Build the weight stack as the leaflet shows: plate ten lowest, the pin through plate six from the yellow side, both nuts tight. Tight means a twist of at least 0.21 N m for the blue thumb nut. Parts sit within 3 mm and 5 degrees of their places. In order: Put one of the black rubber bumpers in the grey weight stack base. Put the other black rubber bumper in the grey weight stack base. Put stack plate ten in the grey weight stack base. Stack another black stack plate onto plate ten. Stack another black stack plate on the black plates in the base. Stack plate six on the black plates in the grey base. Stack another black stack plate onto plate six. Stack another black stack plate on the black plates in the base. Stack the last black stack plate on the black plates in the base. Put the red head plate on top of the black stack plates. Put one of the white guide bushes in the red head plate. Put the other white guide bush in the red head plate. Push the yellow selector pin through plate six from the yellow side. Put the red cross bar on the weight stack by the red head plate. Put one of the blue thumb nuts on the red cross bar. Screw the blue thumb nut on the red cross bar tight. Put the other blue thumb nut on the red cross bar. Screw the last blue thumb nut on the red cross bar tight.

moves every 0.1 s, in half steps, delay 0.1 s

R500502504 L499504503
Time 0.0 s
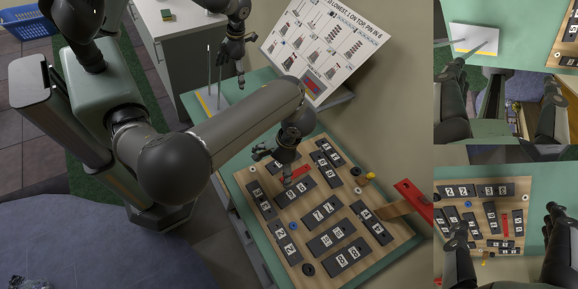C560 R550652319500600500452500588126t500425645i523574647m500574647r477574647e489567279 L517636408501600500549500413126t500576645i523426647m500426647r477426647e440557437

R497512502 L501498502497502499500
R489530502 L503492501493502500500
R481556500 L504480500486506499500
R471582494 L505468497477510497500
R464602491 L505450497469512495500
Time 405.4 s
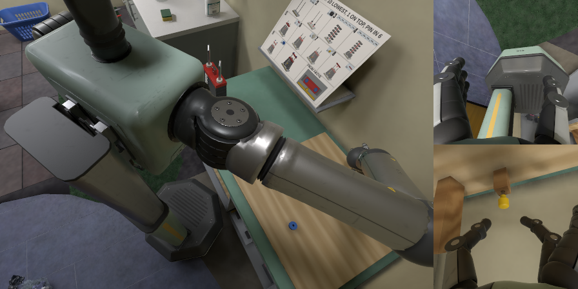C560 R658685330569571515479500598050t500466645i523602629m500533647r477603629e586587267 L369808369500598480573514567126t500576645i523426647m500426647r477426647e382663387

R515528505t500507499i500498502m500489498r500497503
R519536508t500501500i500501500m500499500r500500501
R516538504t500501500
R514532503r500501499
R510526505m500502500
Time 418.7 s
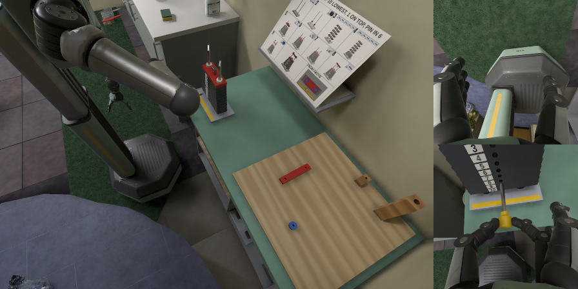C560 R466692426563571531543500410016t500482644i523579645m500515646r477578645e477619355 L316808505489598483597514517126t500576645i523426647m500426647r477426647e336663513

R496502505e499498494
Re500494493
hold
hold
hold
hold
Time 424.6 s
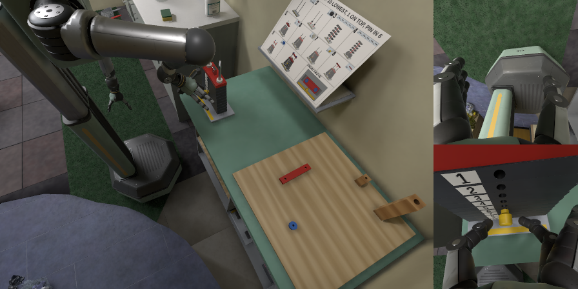C560 R486692436564571529542499409044t500469645i523602629m500530646r477602630e488592375 L316808504489598483597514517126t500576645i523426647m500426647r477426647e336663512

R478500443491500517500t500497500m500503500e496472428
R499500424485500530500e488446383 Le497494518
R521498415482500539500e469450344
R536498413480500545500e451474341
R550498416480500545500e448490370
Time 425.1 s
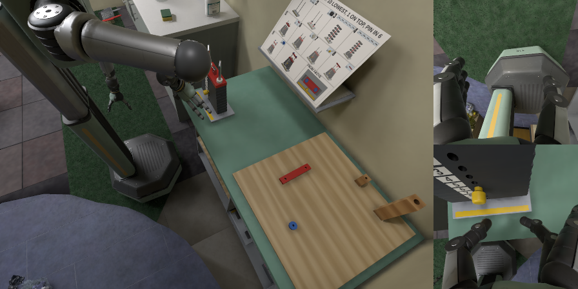C560 R485692417544588519542499409049t500466645i523602629m500532646r477602629e482585345 L316808504489598483597514517126t500576645i523426647m500426647r477426647e336663513

R560498424480500545500e460490419
R569498433479500543500
R572496441481500542500
R554496458486500532500
R533498473491500520500
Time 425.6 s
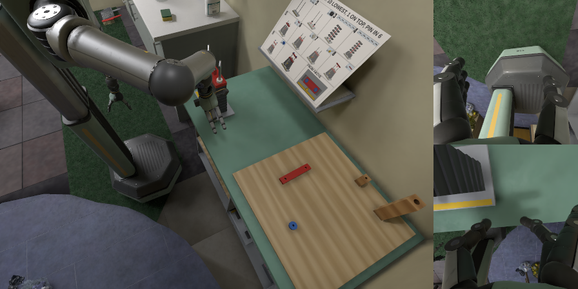C560 R501691398507600503542500409049t500466645i523602629m500532646r477602629e479582337 L316808504489598483597514517126t500576645i523426647m500426647r477426647e336663512

R513500487495500510500
hold
R497500502
hold
hold
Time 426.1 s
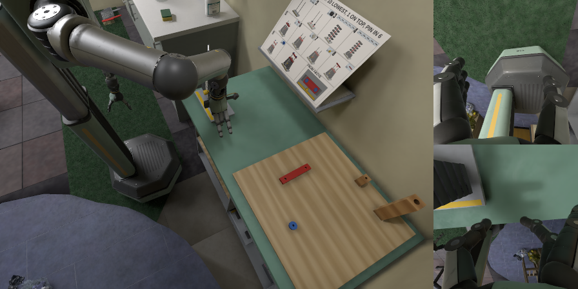C560 R504691395500600500542500409049t500466645i523602629m500532646r477602629e480582339 L316808504489598483597514517126t500576645i523426647m500426647r477426647e336663512

B503494501
B509483501
B515470502
B520460503
B524452504
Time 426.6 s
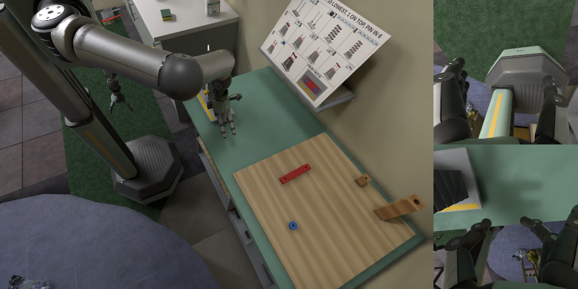C560 R511691391500600499542499409049t500466645i523602629m500532646r477602629e490582331 L323808499489598482597514518126t500576645i523426647m500426647r477426647e345663505

B527447504
B528444504
B527445504
B526449504
B523456504
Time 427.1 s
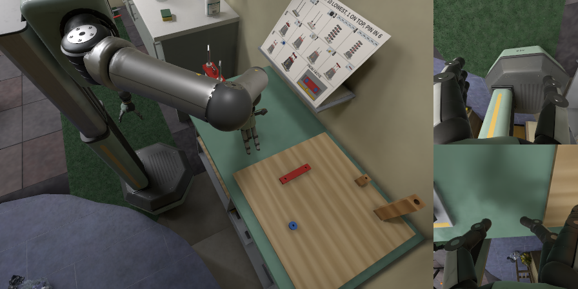C560 R538692372499600500544500410049t500466645i523602629m500532646r477602629e516582313 L348807478489598483597515519126t500576645i523426647m500426647r477426647e369663485

B518465502
B511476501
B506489501
hold
hold
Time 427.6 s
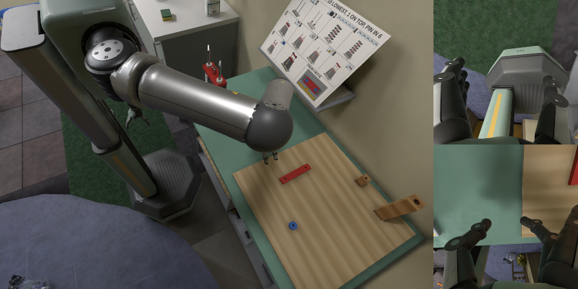C560 R549691364500600500545500410049t500466645i523602629m500532646r477602629e527582307 L359808468489598483597514520126t500576645i523426647m500426647r477426647e379663477

hold
hold
hold
hold
hold
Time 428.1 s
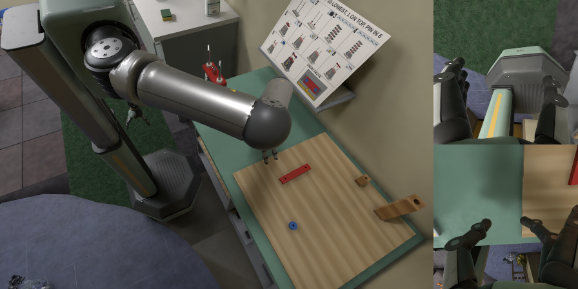C560 R549691364500600500544500410049t500466645i523602629m500532646r477602629e527582307 L359808468489598482597514520126t500576645i523426647m500426647r477426647e379663477

hold
hold
hold
Rt500496502i500498502m500504502r500498502 L500504500
Rt500486504i500491507m500515503r500491507
Rt500473503i500480513m500524502r500481513
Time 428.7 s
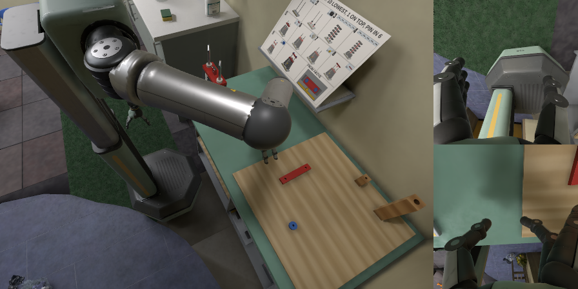C560 R549691364500600500544500410053t500464645i523602630m500535647r477601630e527582307 L359808468489598482597514520126t500576645i523426647m500426647r477426647e379663477

Rt500464500i500480513m500534500r500476515
Ri500480510m500525498r500480510
Rt500483497i500488506m500515498r500488506
Rt500490496m500508498
Rt500495498
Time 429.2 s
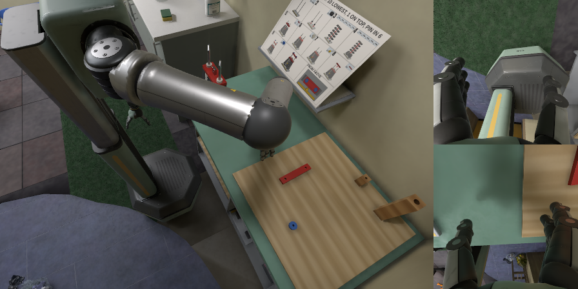C560 R549691364500600500544500410124t500428647i523576646m500570648r477575646e527582307 L359808468489598482597514520126t500576645i523426647m500426647r477426647e379663477

Rt500498498i500498500m500501499r500498500
R507504496500510500500t500503499i500495500m500496499r500495500
R511506491500522500500t500507500i500492500m500492500r500492500
R521508485500542500500t500509500i500491500m500491500r500491500
R532512479500562500500t500510500i500490500m500490500r500490500
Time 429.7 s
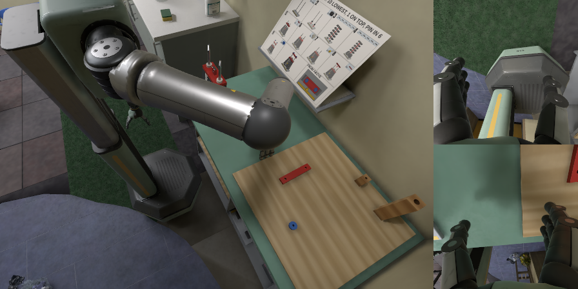C560 R551691363500600500533500406120t500430645i523568647m500567647r477568647e526583306 L359808468489598482597514520126t500576645i523426647m500426647r477426647e379663477

R538514475500574500500t500509500i500490500m500489500r500490500
R543514474500582500500t500508500i500489500m500489500r500489500
R543514474500584500500t500506500i500489500m500489500r500489500
R542514473500582500500t500506500i500489500m500489500r500489500
R542514473500584500500t500507499i500489500m500489500r500489500e501506502
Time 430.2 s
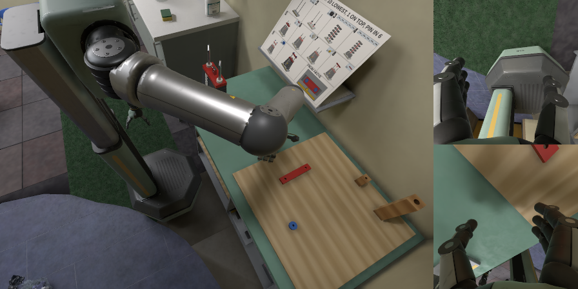C560 R561694357500600500463500407092t500442646i523552647m500551647r477552647e526587305 L359808468489598482597514520126t500576645i523426647m500426647r477426647e379663477

R544514471500584500500t500508499i500489500m500489500r500489500e498504501
R542512473500584500500t500509499i500489500m500489500r500489500e498508501
R542514473499586498500t500509500i500489500m500490500r500489500e499510503
R544514471499586498500t500510500i500495500m500495500r500495500
R543514474500584500500t500510500i500495500m500496500r500495500
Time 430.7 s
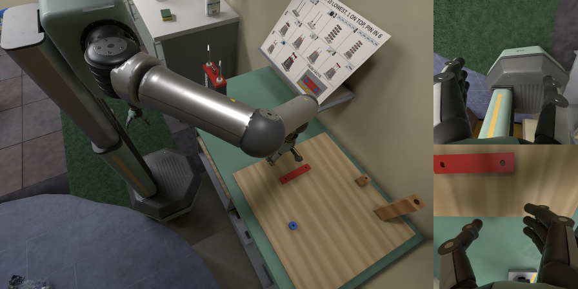C560 R572697350500600499407500462066t500452645i523536647m500535647r477536647e526590307 L359808468489598482597514520126t500576645i523426647m500426647r477426647e379663477

R541514475500582500500t500510500
R542514473500584500500t500502500i500499500r500499500
R544514471500584500500t500507499i500495499m500495499r500495499
R542514473500582500500t500502500i500499500m500499500r500499500
R540514474499582498500t500505500
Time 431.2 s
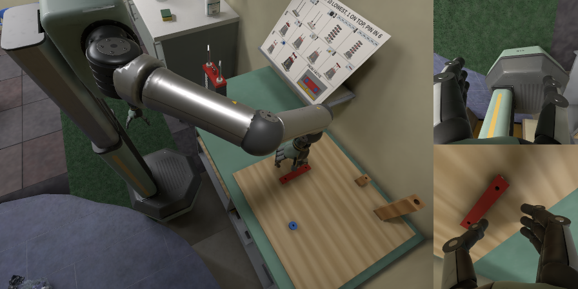C560 R584700343500600500408500539052t500462645i523531647m500531647r477531647e528596312 L359808468489598482597514520126t500576645i523426647m500426647r477426647e379663477

R539514476499582498500i500502500m500502500r500502500
R534512479500572500500i500501500r500501500
R527508483502556499500
R518508487500534500500
R511506491499514498500
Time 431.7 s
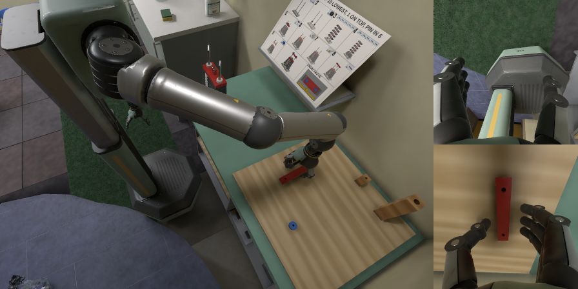C560 R592702337500600500449500586050t500466645i523532647m500533647r477532647e529601319 L359808468489598482597514520126t500576645i523426647m500426647r477426647e379663477

R507504496
R502502496500500500500
hold
R502504499
hold
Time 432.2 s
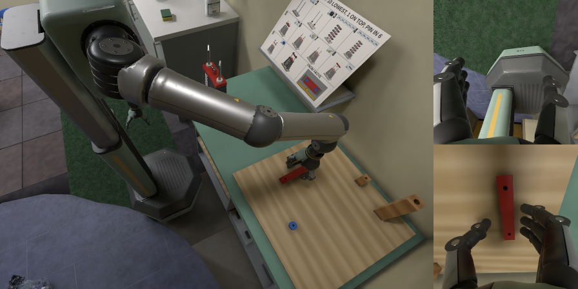C560 R593702337500600499452501588050t500466645i523532647m500533647r477532647e529601319 L359808468489598482597514520126t500576645i523426647m500426647r477426647e379663477

hold
R503508501
R504516502
R508530505503500501500
R509542507504500502500
R507546508
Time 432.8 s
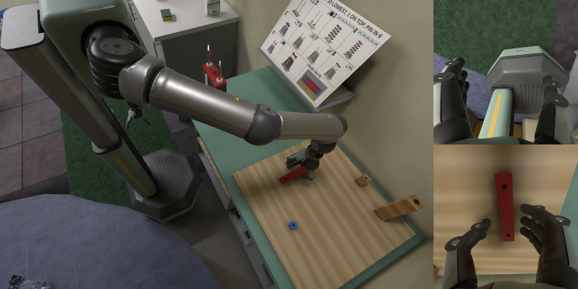C560 R594706338500600501452499588050t500466645i523532647m500533647r477532647e530605325 L359808468489598482597514520126t500576645i523426647m500426647r477426647e379663477

R507542503
R504530500
R503518498
R501512497
hold
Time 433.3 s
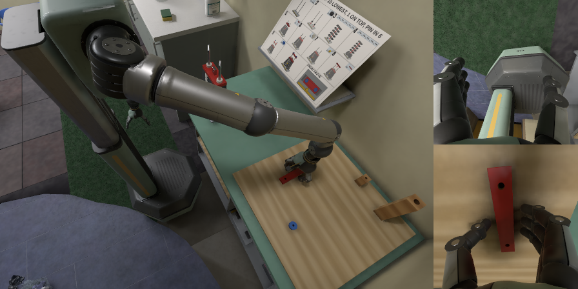C560 R595713339500600501452499588049t500466645i523532647m500533647r477532647e530609332 L359808468489598482597514520126t500576645i523426647m500426647r477426647e379663477

hold
Ri500499500m500499500r500499500
Rt500504500i500496500m500496500r500496500
Rt500505500i500495500m500495500r500495500
Ri500495500m500495500r500495500
Rt500505500i500495500m500495500r500495500
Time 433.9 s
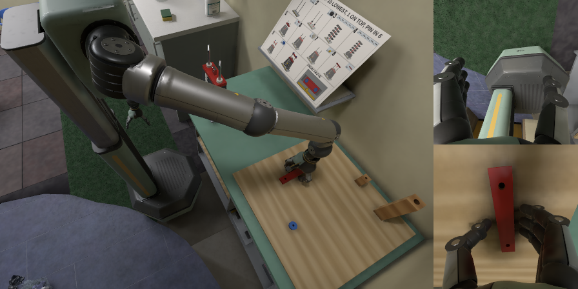C560 R595713339500600500452500588045t500467645i523530647m500529647r477529647e530609332 L359808468489598482597514520126t500576645i523426647m500426647r477426647e379663477

R500508500t500505500i500495500m500495500r500495500
Rt500505500i500495500m500495500r500495500
Rt500505500i500495500m500495500r500495500
Rt500506500i500495500m500495500r500495500
Ri500495500m500499500r500499500
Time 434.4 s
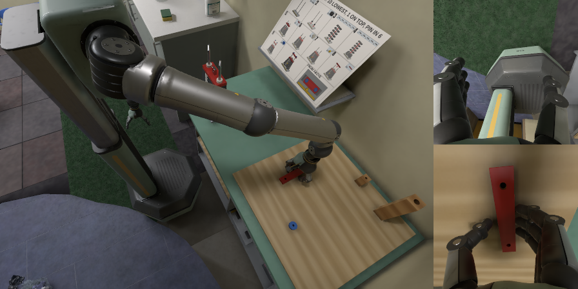C560 R595713338500600500452500588037t500468645i523523647m500523647r477523647e530609332 L359808468489598482597514520126t500576645i523426647m500426647r477426647e379663477

Ri500494500
Ri500500499m500501499
Rt500507499i500500499r500500499
hold
Rt500507499
Rm500501500
Ri500499500
hold
Rr500499500
Rt500507498i500497499m500498500r500497499
Rt500516495i500492498m500493499r500492498
Rt500525491i500487496m500488497r500488496
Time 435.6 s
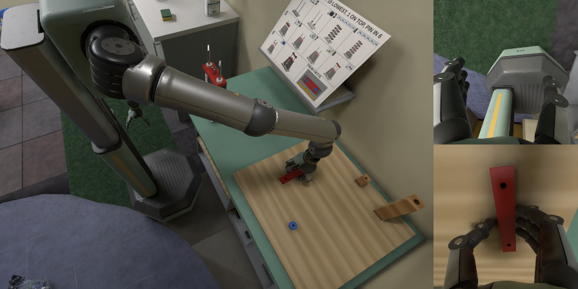C560 R595713338500600500452500588034t500472645i523523647m500524646r477523646e530609332 L359808468489598482597514520126t500576645i523426647m500426647r477426647e379663477

Rt500523491i500488496r500488496
Rt500521492i500487496m500489497r500488497
hold
hold
R502496499
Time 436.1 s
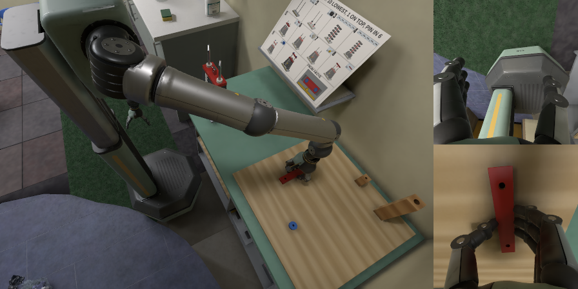C560 R595713339500600501452499588025t500478643i523520646m500520646r477520646e530609332 L359808468489598482597514520126t500576645i523426647m500426647r477426647e379663477

R498482501501498502500
R494458513500494500500
R483438529502488499500e500442430
R470426551502478499500
R457426568500472500500
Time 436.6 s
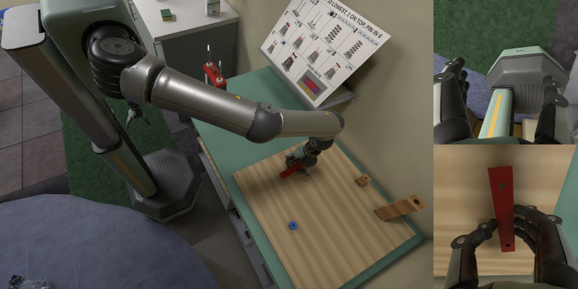C560 R591701345500600501444499583025t500478644i523520646m500520646r477520646e530600320 L359808468489598482597514520126t500576645i523426647m500426647r477426647e379663477

R451428581500468500500
R447430583500466500500e504454488
R447428586500466500500e509436504
R444428585501466502500e512424516
R442430586501466502500e510422524
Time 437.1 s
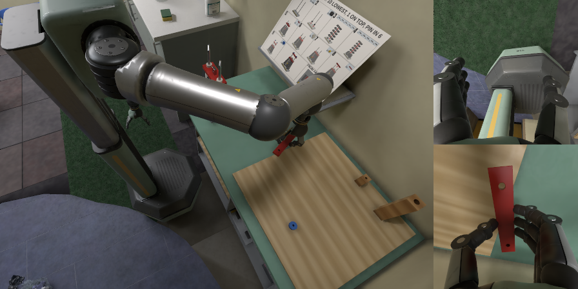C560 R576682368500600501422500562025t500478644i523520646m500520646r477520646e531586317 L359808468489598482597514520126t500576645i523426647m500426647r477426647e379663477

R442430586500466500500e509426534
R445430582500466500500e506428541
R446430581500466500500e505436546
R447432579501466502500r500487495e500432551
R448432580501468502500e498434555
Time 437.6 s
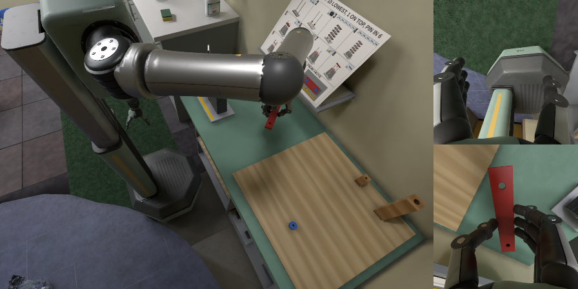C560 R561663391500600501406500534025t500478644i523520646m500520646r477520646e532568328 L359808468489598482597514520126t500576645i523426647m500426647r477426647e379663478

R446432581500468500500e495438561
R444434581500466500500e490434564
R440436583500466500500e486438569
R436438583500466500500e482444571
R433442582500466500500e474438574
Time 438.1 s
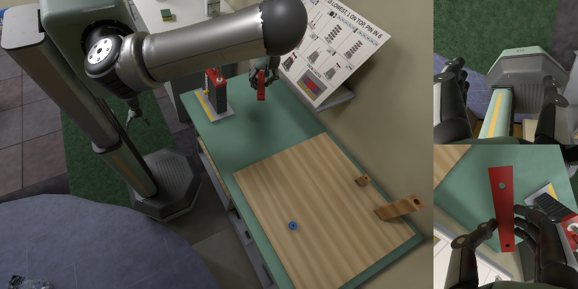C560 R545646414500600500400500503025t500478644i523520646m500520646r477520646e529552345 L359808468489598482597514520126t500576645i523426647m500426647r477426647e379663477

R430446582500466500500e470440574
R424452579500466500500e470454574
R419458579500466500500e467464573
R417464576500466500500e464468573
R416470574500468500500e463472571
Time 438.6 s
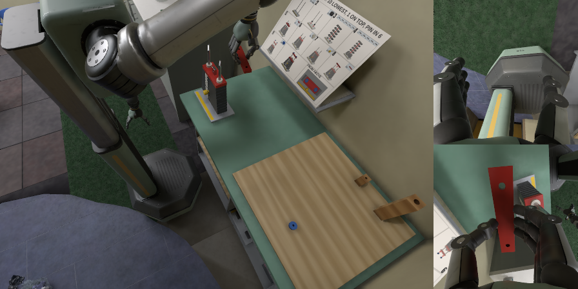C560 R525633436501600500404501472025t500478644i523520646m500520646r477520646e521541365 L359808468489598482597514520126t500576645i523426647m500426647r477426647e379663478

R425476561500472500500e465478563
R441484545501478502500e471484548
R464490526501486502500e479488531
R485496509e489492516
Re494494506
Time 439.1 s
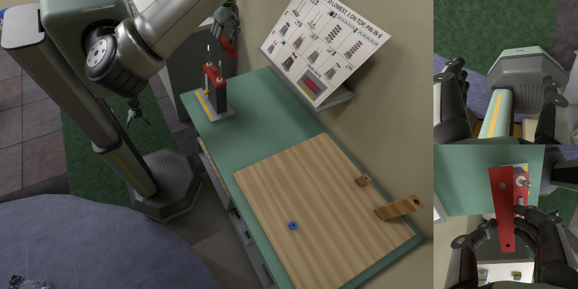C560 R511629448501600500410500456025t500478644i523520646m500520646r477520646e516538375 L359808469489598482597514520126t500576645i523426647m500426647r477426647e379663478

hold
R501498497
hold
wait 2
R501500495
R503500493
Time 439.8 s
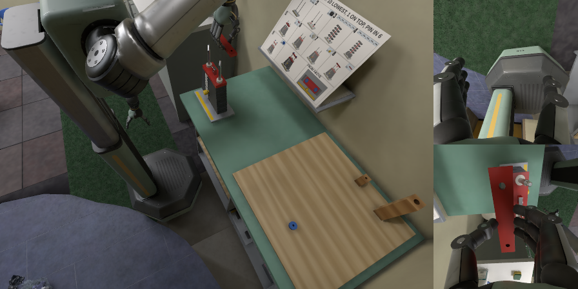C560 R511629447500600500410500456025t500478644i523520646m500520646r477520646e516538375 L359808468489598482597514520126t500576645i523426647m500426647r477426647e379663477

hold
hold
hold
R492500495
R483502491
R469506488
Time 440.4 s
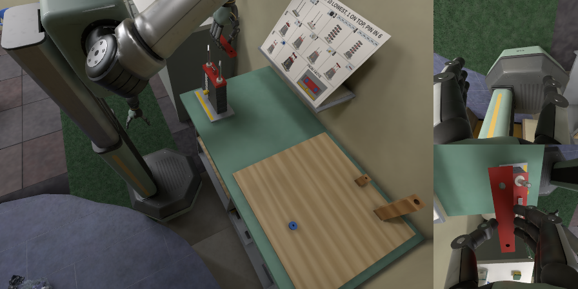C560 R510630447500600500410500456025t500478644i523520646m500520646r477520646e516538375 L359808468489598482597514520126t500576645i523426647m500426647r477426647e379663477

R460510484501500502500
R457512484
R464514487499500503500
R476516491
R490516495
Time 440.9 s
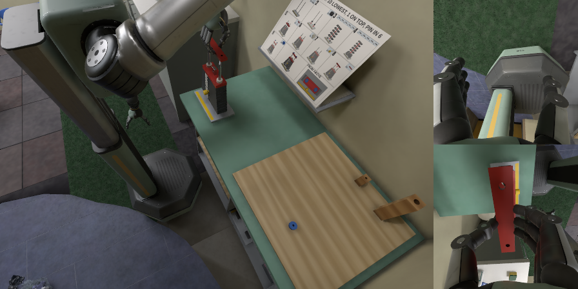C560 R500633444499600500410499456025t500478644i523520646m500520646r477520646e517540374 L359808468489598482597514520126t500576645i523426647m500426647r477426647e379663477

R498514497
R500516496
R500520496
R499522498
R499520498
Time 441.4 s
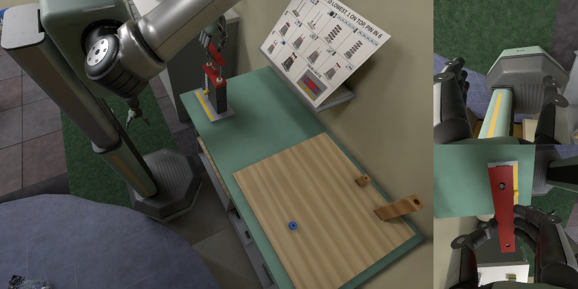C560 R500638444499600500410499456025t500478644i523520646m500520646r477520646e519543376 L359808468489598482597514520126t500576645i523426647m500426647r477426647e379663477

R501518497
R501512497
R501506497
R501502497
hold
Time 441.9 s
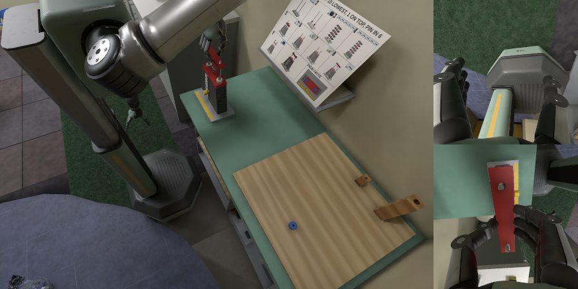C560 R500641444499600500410499456025t500478644i523520646m500520646r477520646e519545376 L359808468489598482597514520126t500576645i523426647m500426647r477426647e379663477

hold
R501504497t500510496i500494498m500494498r500494498
Rt500499500i500499500m500499500r500499500
Ri500501500m500501500r500501500
hold
Rt500500499i500501500m500501500r500501500
Rt500499500i500501500m500502500r500501500
Rt500495500i500506500m500506500r500506500
Rt500491501i500509500m500509500r500509500
Rm500507500
Rt500495501
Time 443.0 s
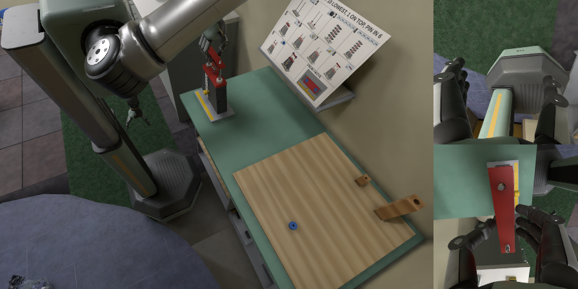C560 R500641444499600500410499456040t500471644i523528646m500528646r477528646e519545376 L359808468489598482597514520126t500576645i523426647m500426647r477426647e379663477

hold
hold
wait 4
R501498497
R501494497
R502482496
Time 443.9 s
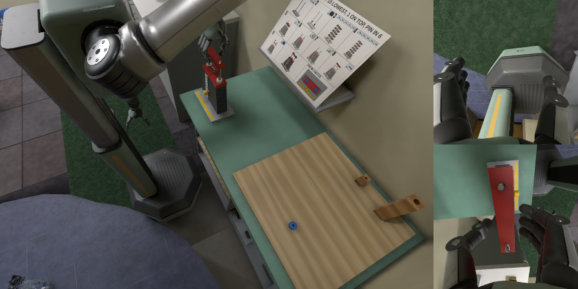C560 R500641444499600500410499456046t500467645i523531646m500530646r477531646e519545376 L359808468489598482597514520126t500576645i523426647m500426647r477426647e379663477

R504466491502500499500
R512454474501502497500e491462470
R526452447e496458444
R541464421e507470419
R554480400500500500500e515484400
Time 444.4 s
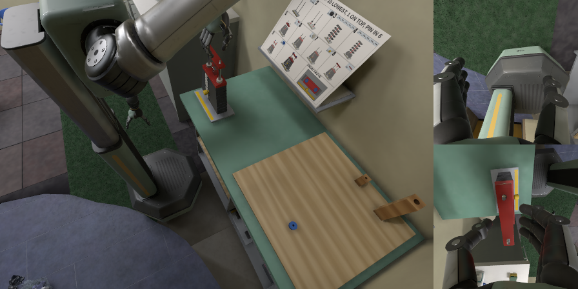C560 R505630434500600500410500457046t500467645i523531646m500530646r477531646e520538363 L359808468489598482597514520126t500576645i523426647m500426647r477426647e379663478

R561498388500498500500e517496392
R561514388500496500500e514506391
R558530391500494500500e509516399
R557540393497492499500
R557546393497490499500
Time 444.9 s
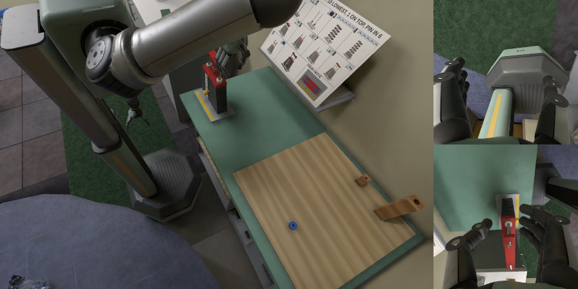C560 R521634404500600501412501453046t500467645i523531646m500530646r477531646e524541333 L359808468489598482597514520126t500576645i523426647m500426647r477426647e379663477

R556550396500490500500
R554554400500492500500e492534414
R553558398499492498500e487534419
R552558401499490498500e484538423
R551560402500490500500e481540425
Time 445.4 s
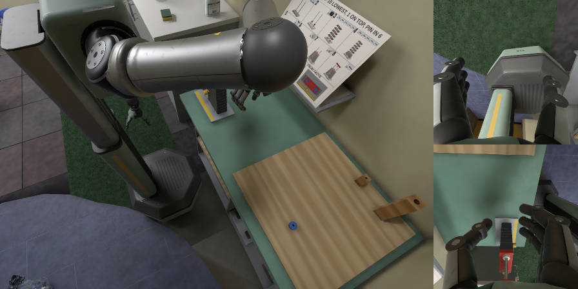C560 R535648377500600501416500445046t500467645i523531646m500530646r477531646e522553309 L359808468489598482597514520126t500576645i523426647m500426647r477426647e379663478

R552560404500492500500
R550560405499492498500
R550560405499492498500
R550560405499490498500e475550447
R551560402500490500500e474552448
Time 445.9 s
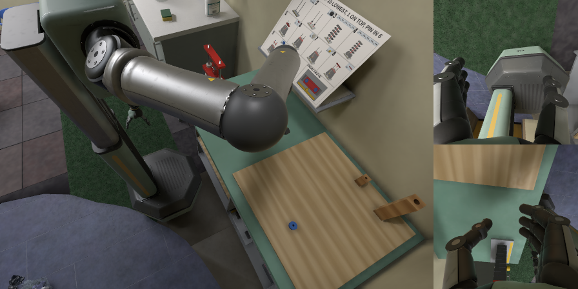C560 R549664351500600501421500438046t500467645i523531646m500530646r477531646e516566292 L359808468489598482597514520126t500576645i523426647m500426647r477426647e379663477

R552560396500490500500e473550455 Le497496511
R552560396499490498500e475548462
R550558397499492498500 Le496496516
R552556396499492498500
R551556399499490498500e490528487
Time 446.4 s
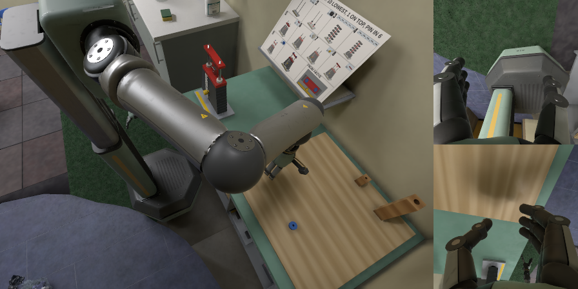C560 R562679323500600500427500432046t500467645i523531646m500530646r477531646e510578283 L359808468489598483597514520126t500576645i523426647m500426647r477426647e379663477

R550556400500490500500e497530495
R549560398500492500500
R550560397499492498500
R549562398499490498500
R545560408
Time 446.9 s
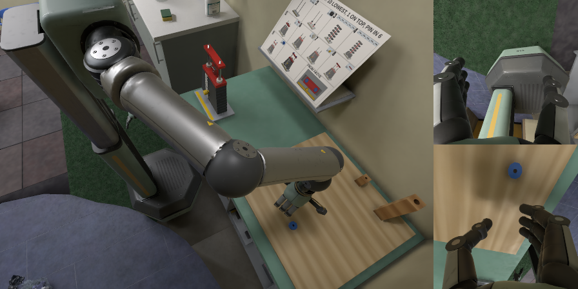C560 R575694295499600500433500425046t500467645i523531646m500530646r477531646e513585286 L359808468489598482597514520126t500576645i523426647m500426647r477426647e379663477

R539550425499496498500
R527536449
R516522472500498500500
R506510487
R504506495
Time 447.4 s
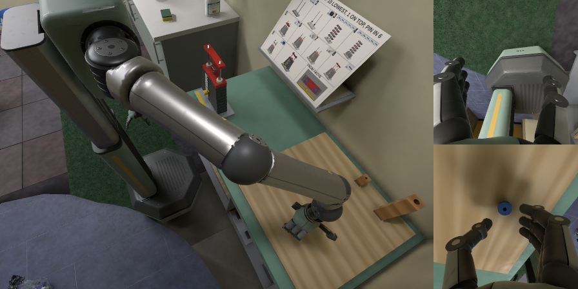C560 R581701283499600500435500424046t500467645i523531646m500530646r477531646e518591293 L359808468489598482597514520126t500576645i523426647m500426647r477426647e379663477

hold
hold
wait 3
R503506501
hold
hold
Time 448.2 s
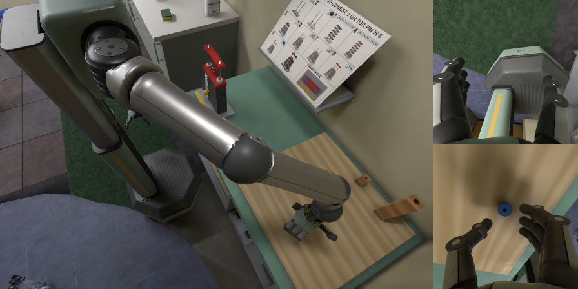C560 R581702283500600500435500424046t500467645i523531646m500530646r477531646e518591293 L359808468489598482597514520126t500576645i523426647m500426647r477426647e379663477

hold
R503512498
R502522496
R504534495502498499500
R505540497
R504540495500498500500
